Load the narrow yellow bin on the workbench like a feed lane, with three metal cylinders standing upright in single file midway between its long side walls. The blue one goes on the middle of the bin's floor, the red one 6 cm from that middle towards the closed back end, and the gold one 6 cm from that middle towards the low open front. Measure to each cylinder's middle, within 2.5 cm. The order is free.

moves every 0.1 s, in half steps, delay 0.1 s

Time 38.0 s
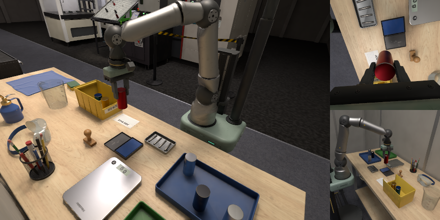C534 R452596415501600499433500426043e536517441

R430498582501496502500
R432500578501496502500
R430502576500496500500
R428502580500496500500
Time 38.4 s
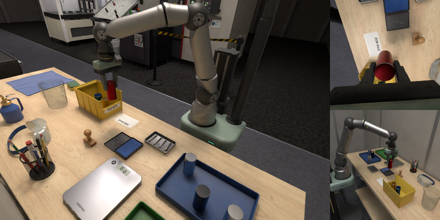C534 R437596433501600499436500424043e524521441

R428500580501496502500
R430500579501496502500
R427500579500496500500
R424498578500496500500
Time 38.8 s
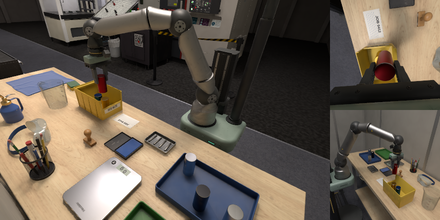C534 R420596451501600499438500421043e509528443

R424498578
R429498577501498502500
R432504575
R438514570
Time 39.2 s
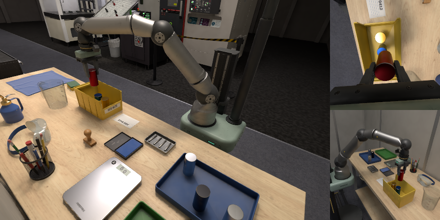C534 R404597468501600500439500420043e492540451

R454526552
R471530531
R487518513
hold
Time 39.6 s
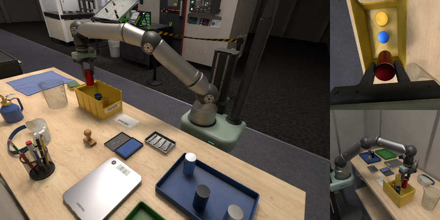C534 R397602476501600500439500420043e484549456

hold
hold
R500528500
R500560500
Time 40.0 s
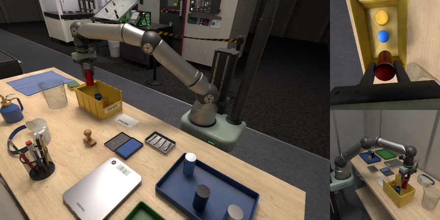C534 R397605476500600500439500420043e484549455

R498582501
R500586503
R501582502
R502572499
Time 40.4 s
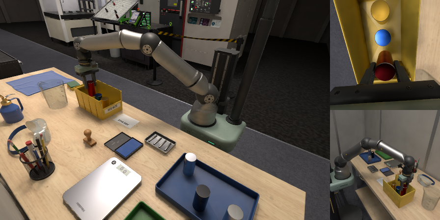C534 R397624477501600500439500420043e483551454

R502556499
R502544499
R503528500
R503516500
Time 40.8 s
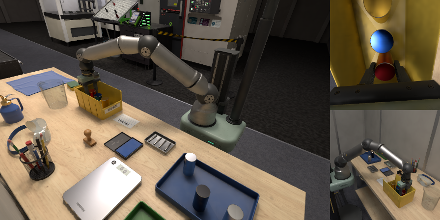C534 R397634477500600500439500420043e481553454

hold
R500502500
hold
hold
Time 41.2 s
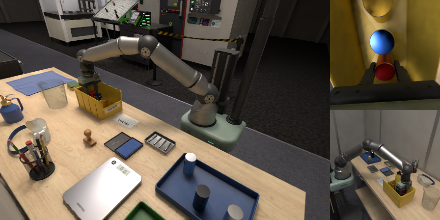C534 R397635477500600500439500420043e481553454

R500498500
hold
hold
hold
R500500500500500500519
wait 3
R500492500
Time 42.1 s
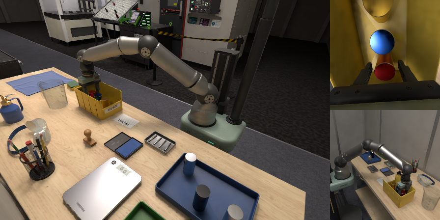C534 R397635477500600500439500420062e481553454

R499472498
R500450497
R502430499
R500418500
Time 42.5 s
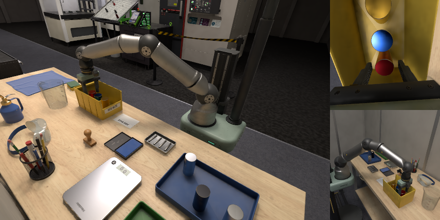C534 R397627476500600500439500420062e483550454

R498416501
R500422500
R500432500
R501444502
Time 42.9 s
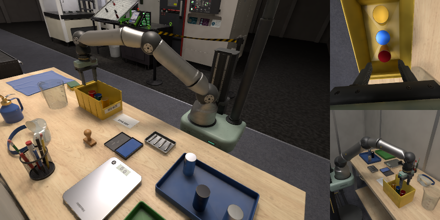C534 R397609476500600500439500420062e485549455

R502458503
R501472502
R500488500
hold
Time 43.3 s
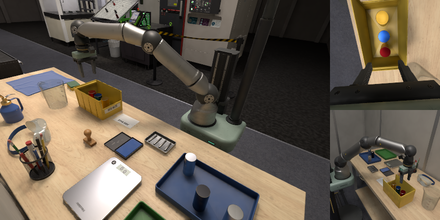C534 R397600477500600500439500420062e485549456

hold
R500500500
hold
hold
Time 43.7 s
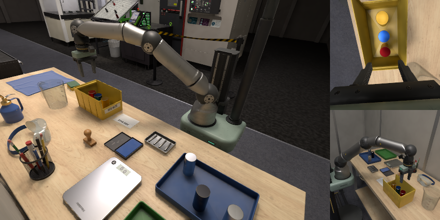C534 R397600477500600500439500420062e484549456

hold
hold
hold
hold
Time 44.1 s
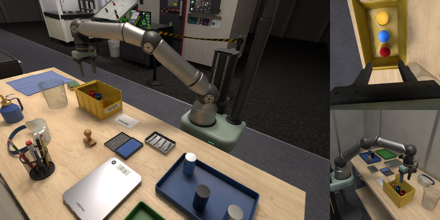C534 R397600477500600500439500420062e484549456

hold
hold
hold
hold
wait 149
done
